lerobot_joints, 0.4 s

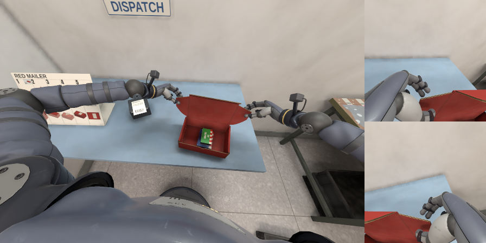R joints 75 69 -93 111 71 -20 76, 548 -193 996, 5 76 -65, 99 -13 -9, 30, tips 15 25 124, 24 69 125, 6 69 125, -10 40 66, -22 39 60. L joints 73 63 -91 112 59 -25 88, 551 143 998, 3 -76 -65, -99 -11 9, 33, tips 15 -23 124, 24 -71 126, 6 -70 125, -10 -40 66, -21 -39 60. Torso joints 738. Base. Camera 120 17 1439, 56 14 -82, 24 -97 0
{"right_j1.pos": 74.6, "right_j2.pos": 69.1, "right_j3.pos": -93.2, "right_j4.pos": 110.5, "right_j5.pos": 70.8, "right_j6.pos": -20.4, "right_j7.pos": 76.0, "right_grip.pos": 31, "right_thumb_x.pos": 15.2, "right_thumb_y.pos": 24.5, "right_thumb_z.pos": 124.3, "right_index_x.pos": 24.1, "right_index_y.pos": 69.3, "right_index_z.pos": 125.1, "right_middle_x.pos": 6.4, "right_middle_y.pos": 69.3, "right_middle_z.pos": 125.3, "right_ring_x.pos": -9.7, "right_ring_y.pos": 40.3, "right_ring_z.pos": 65.8, "right_little_x.pos": -21.7, "right_little_y.pos": 39.0, "right_little_z.pos": 59.7, "left_j1.pos": 73.4, "left_j2.pos": 62.8, "left_j3.pos": -90.8, "left_j4.pos": 111.6, "left_j5.pos": 59.1, "left_j6.pos": -24.7, "left_j7.pos": 88.3, "left_grip.pos": 34, "left_thumb_x.pos": 15.2, "left_thumb_y.pos": -22.5, "left_thumb_z.pos": 124.5, "left_index_x.pos": 23.6, "left_index_y.pos": -70.9, "left_index_z.pos": 125.6, "left_middle_x.pos": 5.9, "left_middle_y.pos": -70.2, "left_middle_z.pos": 125.2, "left_ring_x.pos": -10.1, "left_ring_y.pos": -40.4, "left_ring_z.pos": 66.2, "left_little_x.pos": -21.4, "left_little_y.pos": -38.8, "left_little_z.pos": 59.9, "t1.pos": 738.4, "forward.pos": 0.0, "left.pos": 0.0, "turn_left.pos": 0.0}

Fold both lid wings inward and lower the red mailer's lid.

{"right_j1.pos": 74.6, "right_j2.pos": 69.1, "right_j3.pos": -93.2, "right_j4.pos": 110.5, "right_j5.pos": 70.7, "right_j6.pos": -20.4, "right_j7.pos": 76.1, "right_grip.pos": 24, "right_thumb_x.pos": 15.2, "right_thumb_y.pos": 29.0, "right_thumb_z.pos": 124.3, "right_index_x.pos": 24.1, "right_index_y.pos": 65.8, "right_index_z.pos": 125.1, "right_middle_x.pos": 6.4, "right_middle_y.pos": 64.8, "right_middle_z.pos": 125.4, "right_ring_x.pos": -9.7, "right_ring_y.pos": 40.3, "right_ring_z.pos": 65.9, "right_little_x.pos": -21.5, "right_little_y.pos": 39.0, "right_little_z.pos": 59.8, "left_j1.pos": 73.1, "left_j2.pos": 62.8, "left_j3.pos": -90.7, "left_j4.pos": 111.6, "left_j5.pos": 58.7, "left_j6.pos": -24.4, "left_j7.pos": 88.6, "left_grip.pos": 24, "left_thumb_x.pos": 15.3, "left_thumb_y.pos": -28.8, "left_thumb_z.pos": 124.1, "left_index_x.pos": 23.6, "left_index_y.pos": -65.0, "left_index_z.pos": 125.4, "left_middle_x.pos": 5.9, "left_middle_y.pos": -65.1, "left_middle_z.pos": 124.8, "left_ring_x.pos": -10.1, "left_ring_y.pos": -40.4, "left_ring_z.pos": 66.6, "left_little_x.pos": -21.3, "left_little_y.pos": -39.6, "left_little_z.pos": 59.1, "t1.pos": 738.4, "forward.pos": 0.0, "left.pos": 0.0, "turn_left.pos": 0.0}
